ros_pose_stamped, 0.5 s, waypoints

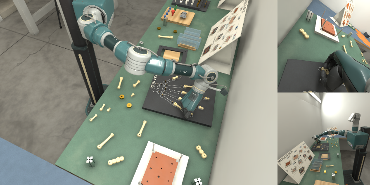R 603 -425 24, 5 -3 -100, -57 -82 -1, 0, tips 18 35 106, 19 55 107, 6 44 67, -10 41 60, -22 41 55. Base. Camera 439 -959 877, -10 59 -80, 99 16 -1
pose: {position: {x: 0.6028, y: -0.4254, z: 0.0244}, orientation: {x: 0.953, y: -0.300, z: 0.029, w: 0.006}}
gripper: {position: 0.0003}
thumb: {thumb_x: 0.0180, thumb_y: 0.0345, thumb_z: 0.1065}
index: {index_x: 0.0187, index_y: 0.0553, index_z: 0.1072}
middle: {middle_x: 0.0063, middle_y: 0.0443, middle_z: 0.0674}
ring: {ring_x: -0.0096, ring_y: 0.0411, ring_z: 0.0603}
little: {little_x: -0.0217, little_y: 0.0407, little_z: 0.0549}
base: {forward: 0.0000, left: 0.0000, turn_left: 0.000}

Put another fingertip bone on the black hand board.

pose: {position: {x: 0.6042, y: -0.4277, z: 0.0287}, orientation: {x: 0.952, y: -0.300, z: 0.058, w: 0.015}}
gripper: {position: 0.0000}
thumb: {thumb_x: 0.0173, thumb_y: 0.0373, thumb_z: 0.1052}
index: {index_x: 0.0195, index_y: 0.0525, index_z: 0.1061}
middle: {middle_x: 0.0063, middle_y: 0.0445, middle_z: 0.0667}
ring: {ring_x: -0.0106, ring_y: 0.0421, ring_z: 0.0593}
little: {little_x: -0.0207, little_y: 0.0407, little_z: 0.0538}
base: {forward: 0.0004, left: 0.0005, turn_left: 0.000}
